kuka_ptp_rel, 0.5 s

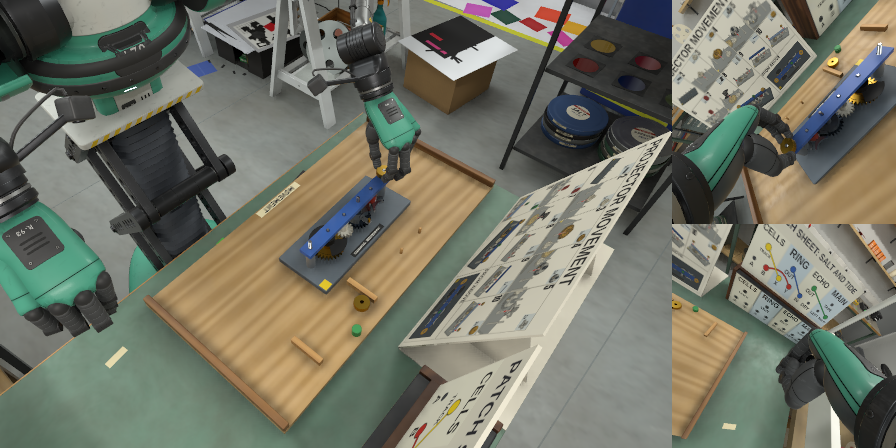R joints 93 67 -67 107 -108 81 -141, 531 -279 263, 0 0 -100, 100 0 0, 0, tips 21 44 80, 17 48 124, 6 44 75, -10 40 66, -22 38 59. L joints 119 64 -124 116 63 -49 54, 511 222 99, -1 1 -100, -99 17 1, 18, tips 16 -29 124, 25 -63 125, 6 -63 125, -10 -41 57, -21 -40 52. Torso joints 276. Base. Camera 875 -282 724, -43 44 -79, 71 70 1

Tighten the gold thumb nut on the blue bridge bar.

R: PTP_REL {A1 0.03, A2 -0.07, A3 -0.01, A4 0.01, A5 -0.04, A6 0.06, A7 0.06}
L: PTP_REL {A1 -7.72, A2 0.18, A3 8.02, A4 -14.06, A5 45.17, A6 2.82, A7 -76.82}
L: GRIP(3.6)
L: SET_little({little_x -0.4, little_y -0.9, little_z -0.8})
